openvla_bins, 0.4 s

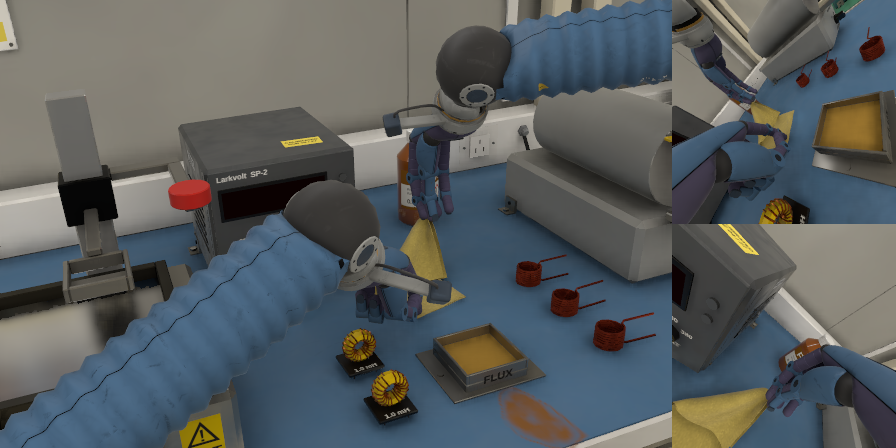R 129 -19 914, 6 90 43, -21 -41 89, 0, tips 14 38 143, 24 45 143, 6 45 142, -10 42 138. L 61 137 772, 9 86 51, -33 51 -80, 0, tips 35 -90 107, 29 -118 143, 6 -31 68, -9 -29 62. Camera 463, -5 -90 -43

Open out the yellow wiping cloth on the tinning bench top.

139 133 161 129 146 138 0 128 128 128 128 128 128 128 128 128 128 128 128 128 128 128 128 128 128 0 128 128 128 128 127 127 128 128 128 128 128 128
